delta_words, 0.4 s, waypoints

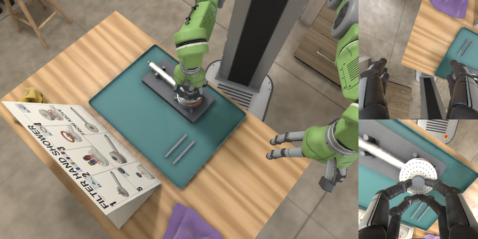R 25 781 422, 0 100 0, 98 0 -21, 20, tips 18 -18 146, 18 19 146, -18 7 144, -18 -3 144. L 280 593 144, 0 100 0, -93 0 37, 126, tips 18 74 147, 18 -74 147, -18 -74 147, -18 74 147. Base. Camera 887, -1 92 38, 100 1 0

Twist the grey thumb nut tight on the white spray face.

R left 6 away 3 cw 20 close 14t500526487i500464480m500471481r500529480 L right 0 B500500500
